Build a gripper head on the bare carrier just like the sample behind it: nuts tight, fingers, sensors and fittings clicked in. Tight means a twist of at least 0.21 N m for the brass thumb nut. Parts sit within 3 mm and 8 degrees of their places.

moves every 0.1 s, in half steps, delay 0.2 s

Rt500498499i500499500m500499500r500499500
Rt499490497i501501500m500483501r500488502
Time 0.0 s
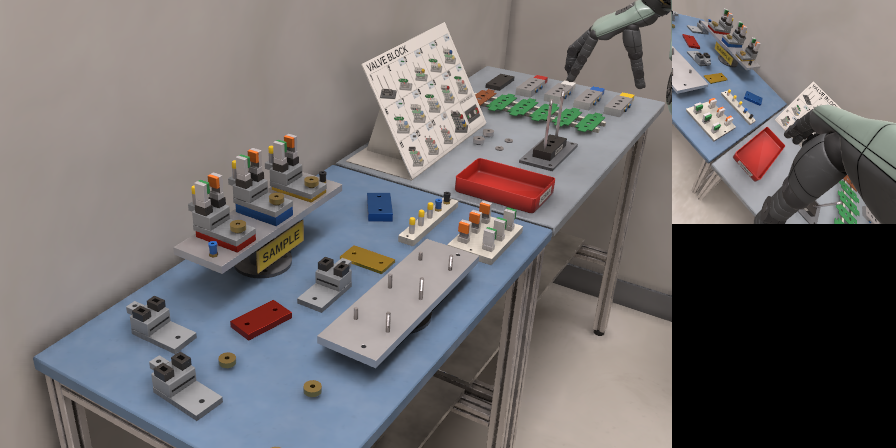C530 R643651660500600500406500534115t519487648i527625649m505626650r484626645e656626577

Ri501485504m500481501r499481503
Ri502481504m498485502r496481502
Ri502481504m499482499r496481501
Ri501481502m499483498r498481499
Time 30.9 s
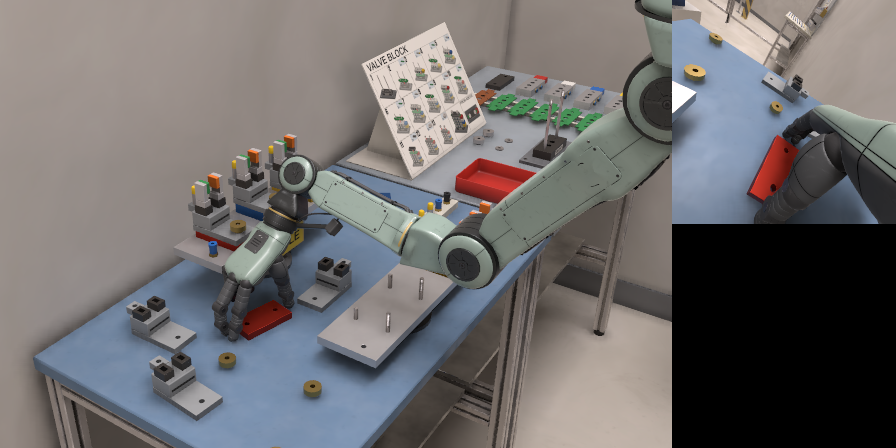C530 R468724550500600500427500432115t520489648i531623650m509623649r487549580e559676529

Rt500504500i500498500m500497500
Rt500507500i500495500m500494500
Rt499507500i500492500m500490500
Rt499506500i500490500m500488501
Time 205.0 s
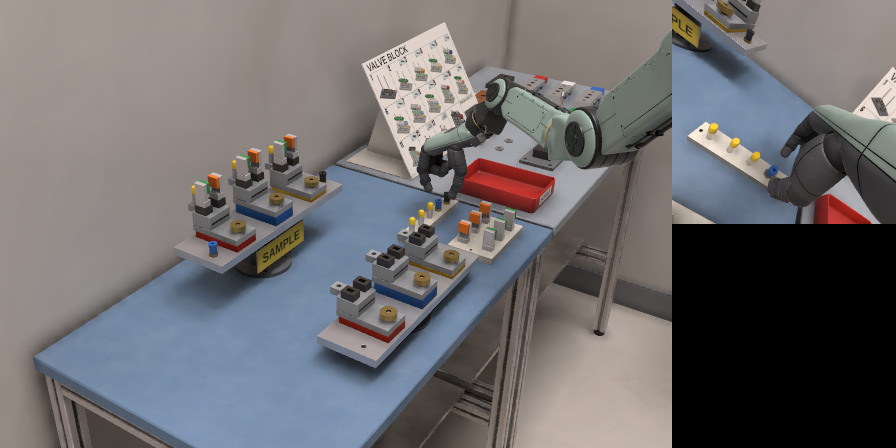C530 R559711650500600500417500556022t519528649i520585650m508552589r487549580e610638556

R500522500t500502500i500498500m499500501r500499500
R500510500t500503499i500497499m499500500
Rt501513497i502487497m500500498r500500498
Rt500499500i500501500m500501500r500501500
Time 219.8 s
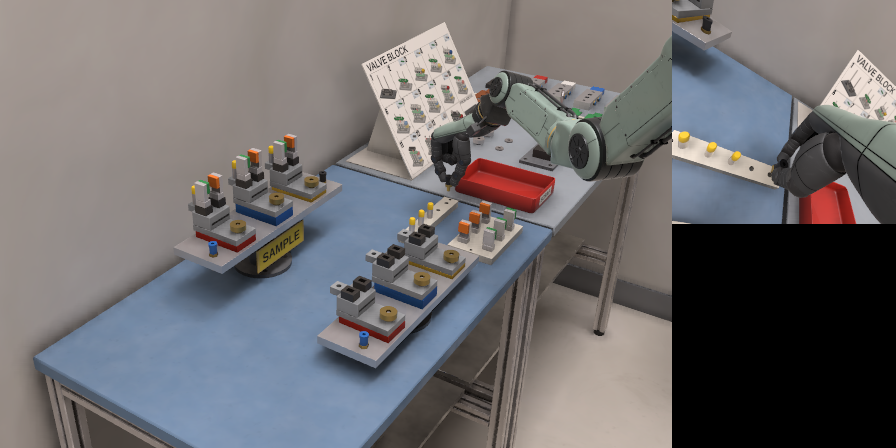C530 R564705652500600501432499573000t520543648i522570650m508552586r487549577e611642552

R495476412497490499500m500500496r500500497
R495482399498488501500m500500496r500501497
R495486386498488501500
R494490379497488499500m500500496r500501497
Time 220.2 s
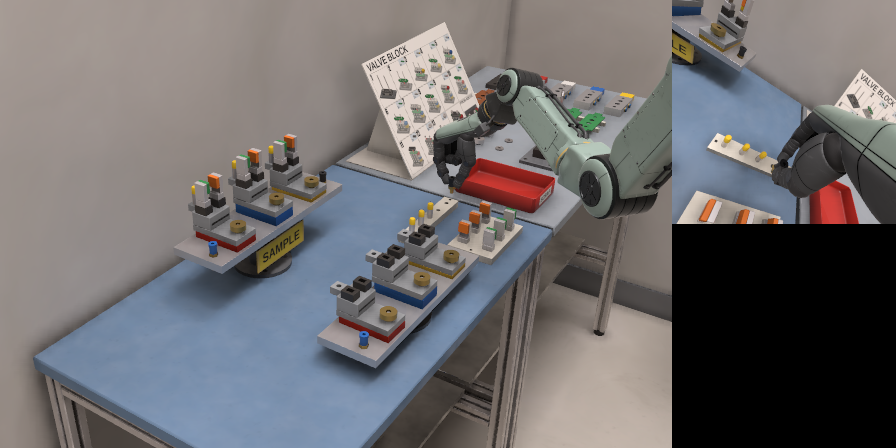C530 R564699635500600501427499569000t519543648i521570649m508551582r487549573e614651538

R494500379497488499500
R494506384497488499500m500501497r500501497
R495512395497488499500
R496516410497490499500
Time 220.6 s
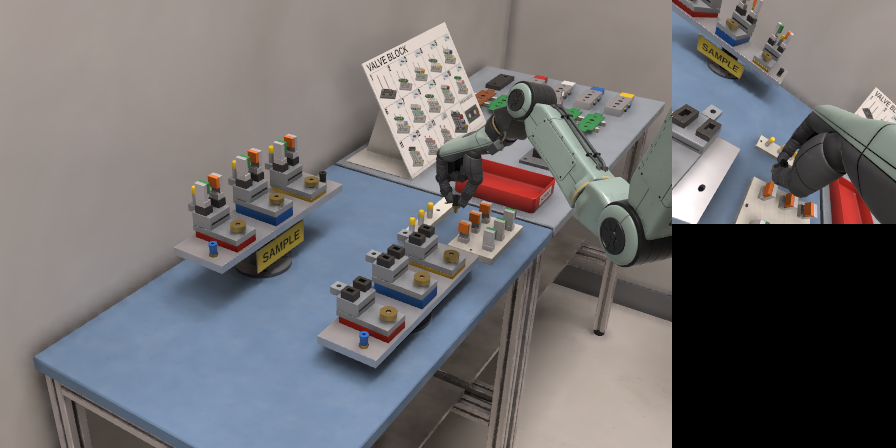C530 R563697610500600501422499562000t519543648i521570649m509552578r487550570e618661518

R496522428496492500500m500502499r500501499
R497528447498494501500
R498530470498496501500
R499526489
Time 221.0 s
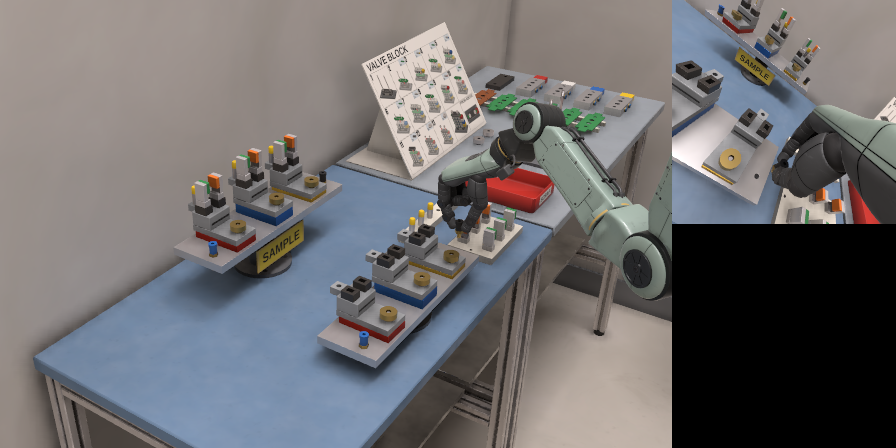C530 R562701592500600501418500557000t519543648i521570649m509554576r487551568e622665503

R500516500
hold
hold
hold
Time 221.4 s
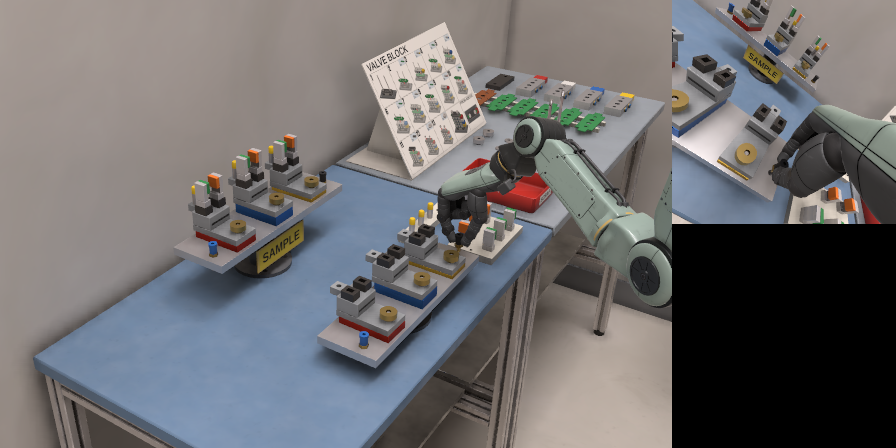C530 R562706589500600500417500556000t519543648i521570649m509554576r487552567e624665499

R499500498
R499502498
R500506496500498500500
R499506498
R499506503
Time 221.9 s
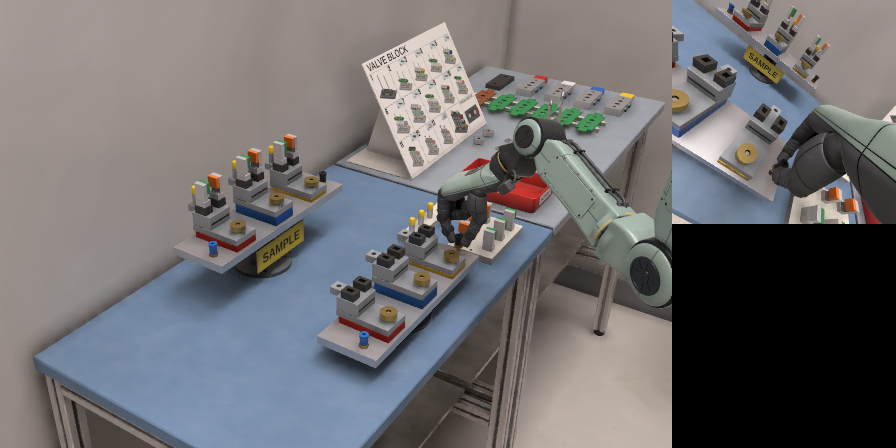C530 R562706589500600500417500556000t519543648i521570649m509554576r487552567e624665499

R499504503
R499504503
R500506500
R502508499
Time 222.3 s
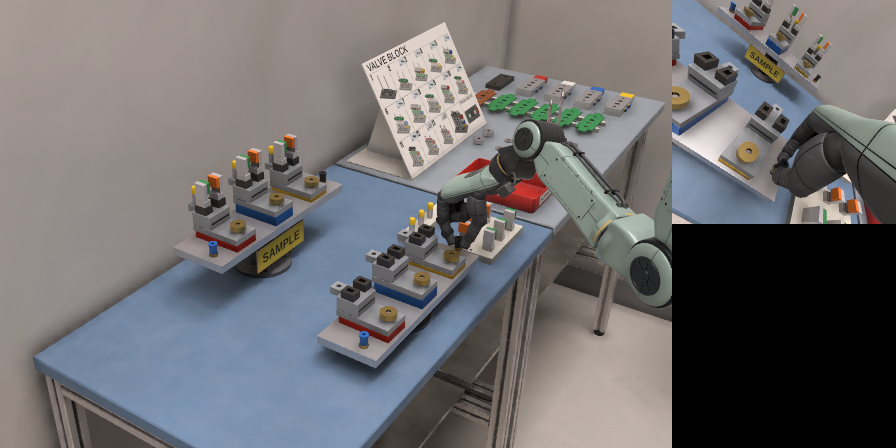C530 R562707589500600500417500555000t519543648i521570649m509554576r487552567e624665499

R501510497
R500510500
R500508500
R500504500t504517495i503485495
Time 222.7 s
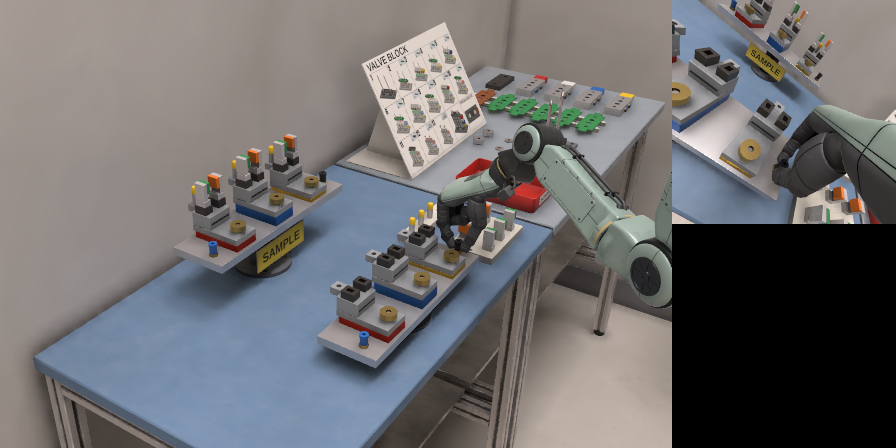C530 R562709589500600500417500555000t519543648i521570649m509554576r487552567e624665499

hold
hold
hold
Rt503520493i502481493
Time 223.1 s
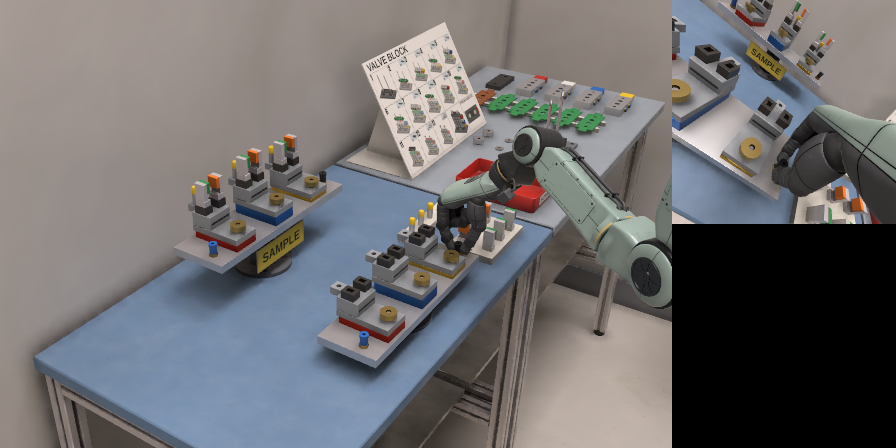C530 R562710589500600500417500555000t520543648i522570650m509554576r487552567e624665498

R498502501t505531486i505470486m500499501
Rt506533485i506468485
R500502500t506534484i506468485m499500500
R500504500
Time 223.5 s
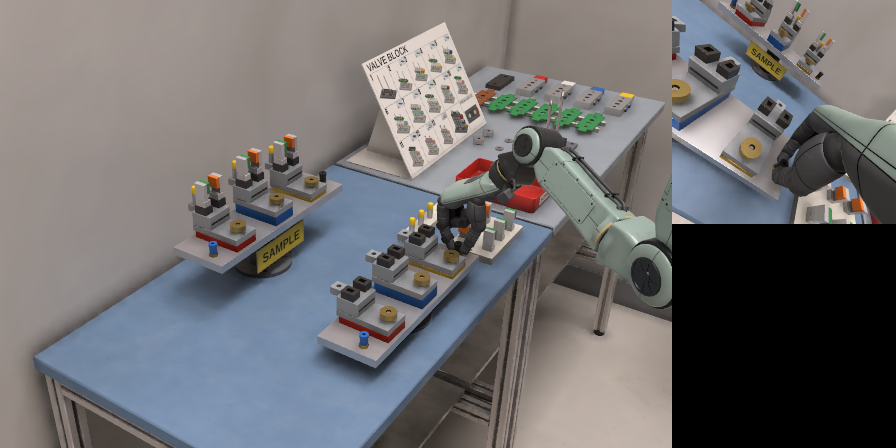C530 R562710589500600500417500555000t520544648i522570649m509554576r487552567e624665498

R497506499
R497508499i506467484
hold
R498510501
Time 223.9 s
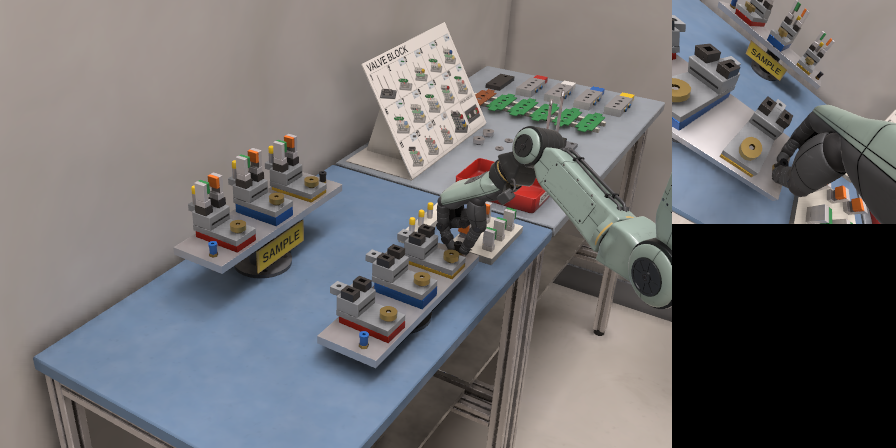C530 R562710589500600500417500555000t520544648i522570650m508554576r487552567e624665498

R498514501
R500516500
R499518498
R499520498
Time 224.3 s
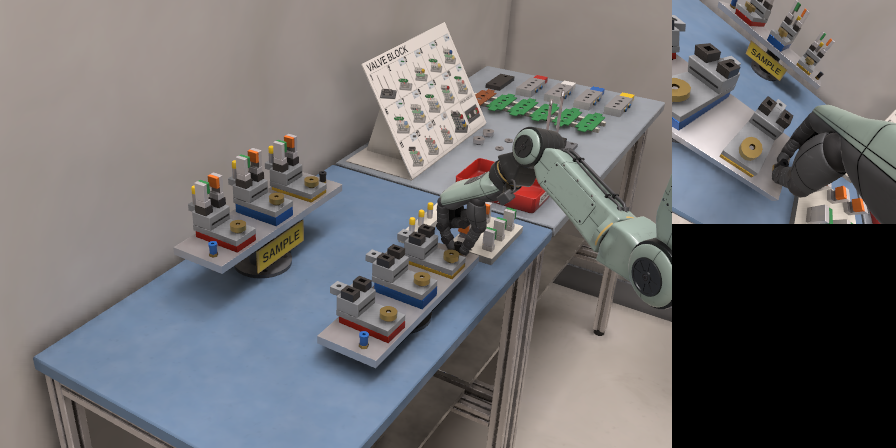C530 R562710589499600500417499555000t520544648i522569649m508554576r487552567e624665498

R500524500
R500526500t504534485
R496500502500500500500
R498500501499500498500
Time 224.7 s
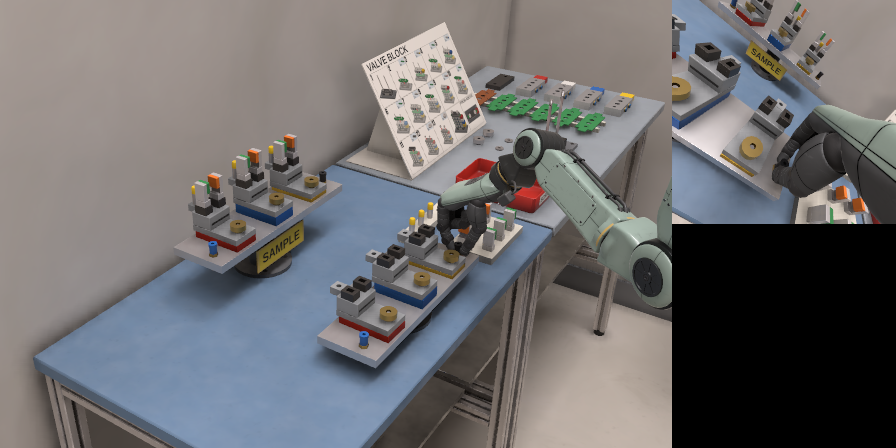C530 R562711589499600501417499555000t520543648i522569649m508554576r487552567e624665498

hold
hold
hold
hold
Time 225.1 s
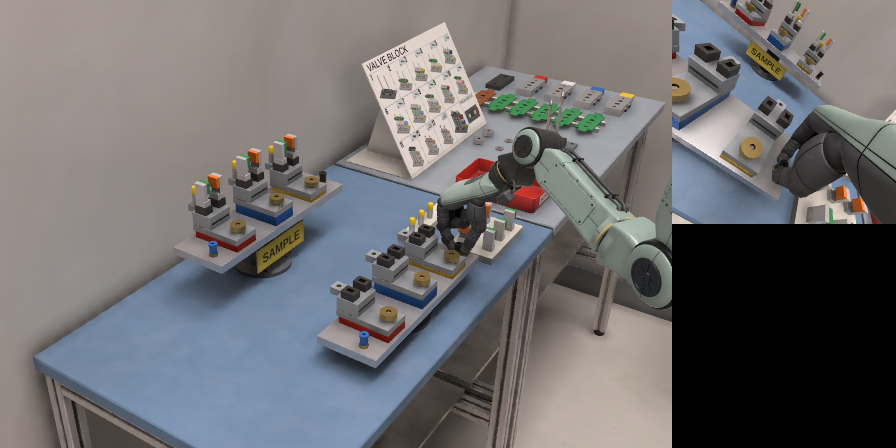C530 R562710589500600500417499555000t519543648i522569649m508554576r487552567e624665498

Rt503525490i504477490
R500500500t501508498i501493498
Rt500499500i500501500
R500500500
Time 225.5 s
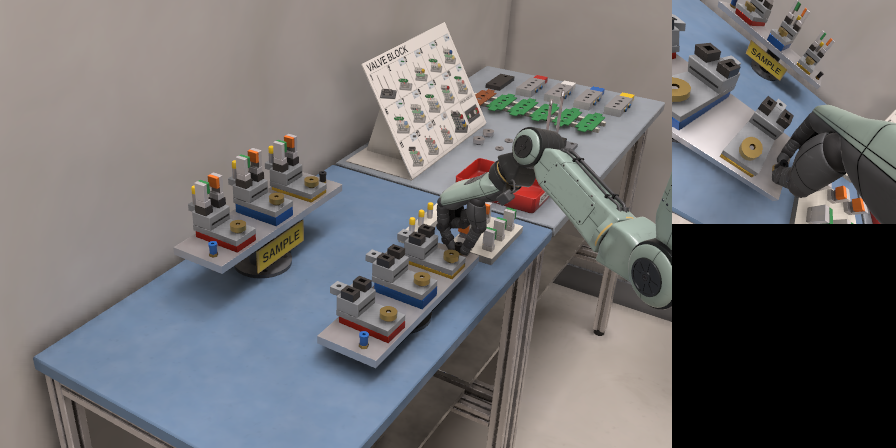C530 R562710589500600500417499555000t519543648i522569649m508554576r487552567e624665498

R500498500i500501500
R500496500t500500499
R500482500t500498500i499503500
R497468504t501492500i499508500m500500502r500498504
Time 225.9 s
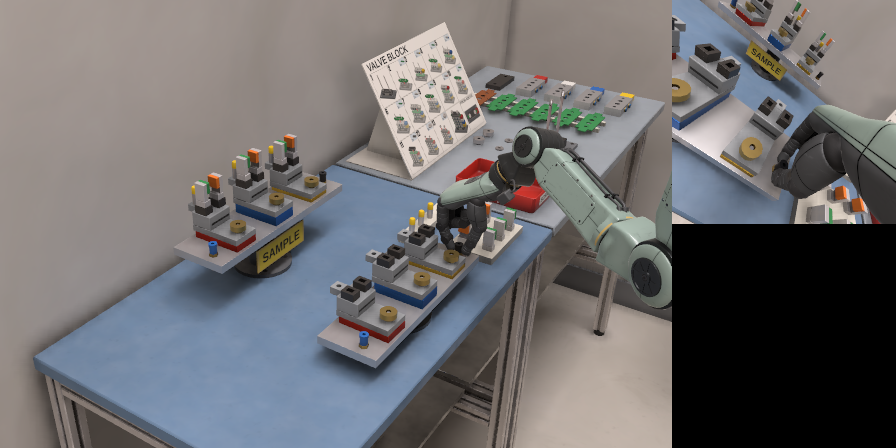C530 R562710589500600500417500555003t519540649i522571650m508554576r487552567e624665498

R488462520t501490500i499510500m500498508r500497507
R477468542t501493500i499507500m500499505r500498509
R463482571t500498500i500502500m500499508r500499507
R453500592t500501500i500499500m500500506r500500505
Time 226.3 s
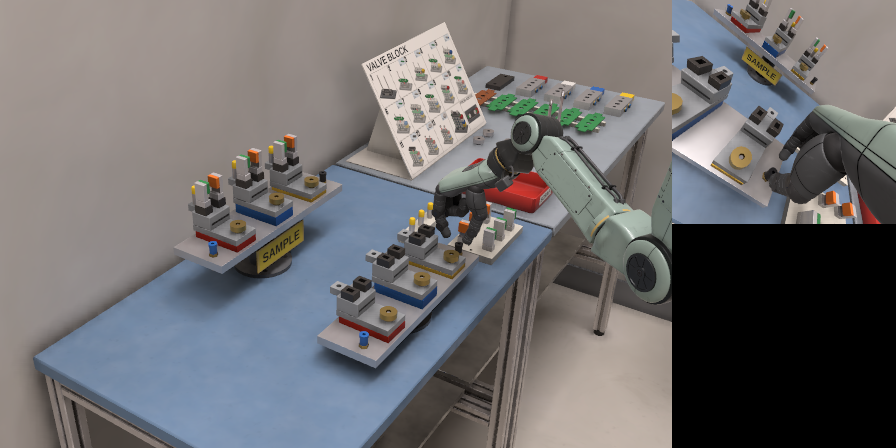C530 R560704592500600501417499555015t520532648i521580650m508553581r487549572e623665501

R448512599m500500506
R449516597t500501500r500500502
R456520584m500500502
R464526569m500500502
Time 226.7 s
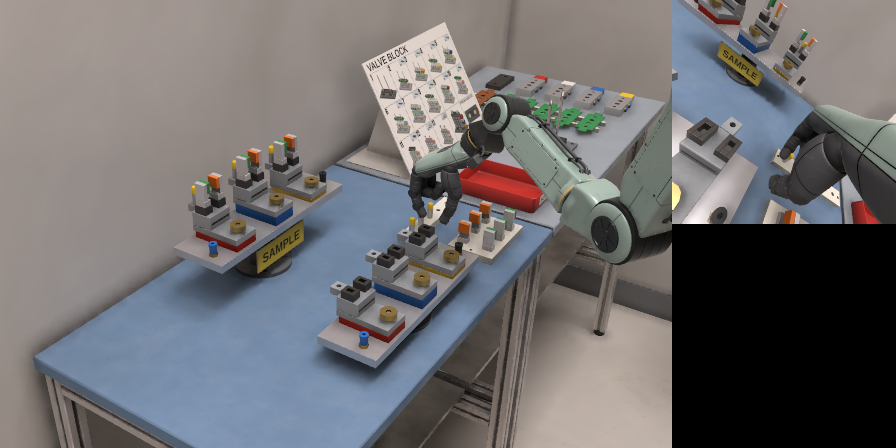C530 R550704612500600499417500555015t520532648i521580650m508552588r487549579e614660519

R476536544
R487542523503502501500
R495540507
R498530501
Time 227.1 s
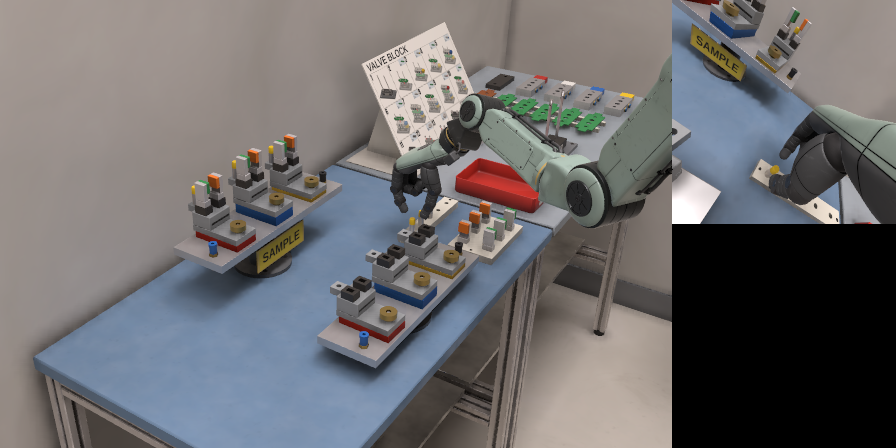C530 R543711625500600499417501555015t520533648i521580650m508552590r487549580e607653534

R501516497
hold
hold
R501502502t500501500
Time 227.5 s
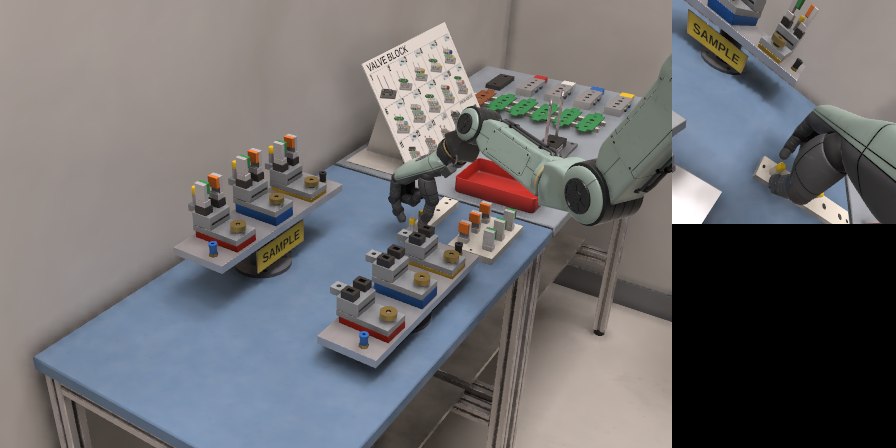C530 R542716625500600500417500556015t520533648i521580650m508552590r487549580e607652535

Rt500504500i500496500
R501500502
R501502502t500504500i500496500
Rt499503500i500496500
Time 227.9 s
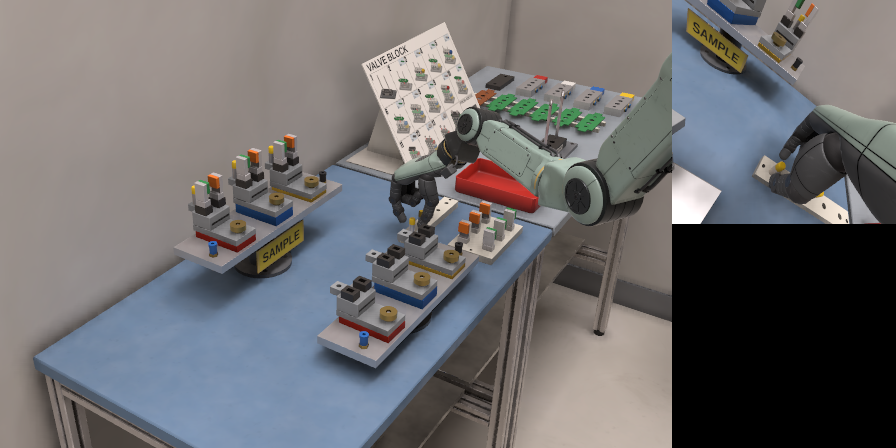C530 R542716625500600500417500556012t520535648i521578650m508552590r487549580e607652535

R500502500t499503500i500496500
Rt500503500i501496500
R499502498t500504500i500496500
Ri500496500
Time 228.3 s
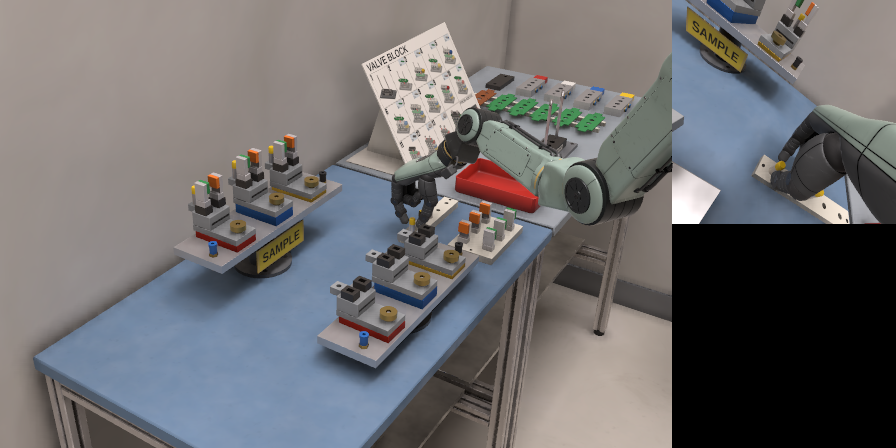C530 R543717626500600500417500556005t519539648i521574650m508552590r487549580e607652535

R500496500t500504500i500496500
R500482500t500499500i500499500
R500464500t501506498i501494498m500500498r500500499
R496444493t501513496i502487495m500499496r500500496
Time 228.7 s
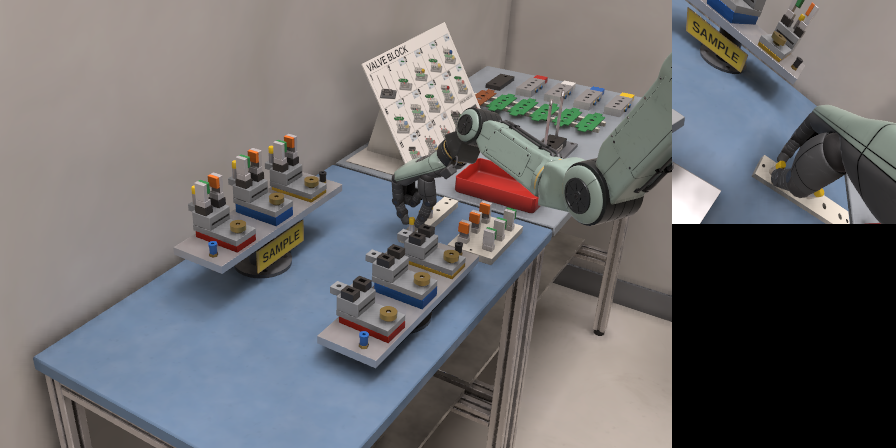C530 R542716626500600500417500556001t519541649i521571651m508552590r487549580e607652535

R491426482t502518494i503484494
R481418458m500500496r500500496
R470418434i503485494m500500496r500500497
R459430413m500500496r500500497
